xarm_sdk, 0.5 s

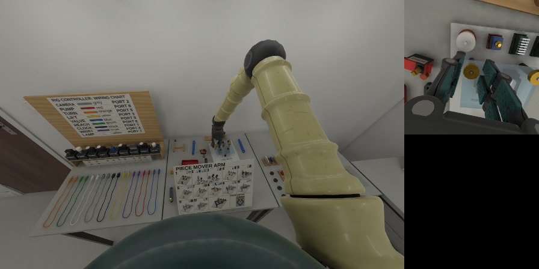R 797 -175 71, 0 0 -100, -9 -100 0, 33. Base. Head -5 45. Camera 131 -8 854, 70 -6 -71, -9 -100 0
arm.set_servo_cartesian([797.4, -175.4, 71.2, -179.9, 0.3, -5.1])
arm.set_gripper_position(248)
base.move(0.0, 0.0, 0.0)
head.move(-5.1, 45.0)

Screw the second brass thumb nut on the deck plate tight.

arm.set_servo_cartesian([797.8, -174.7, 70.7, -179.9, 0.3, 16.1])
arm.set_gripper_position(236)
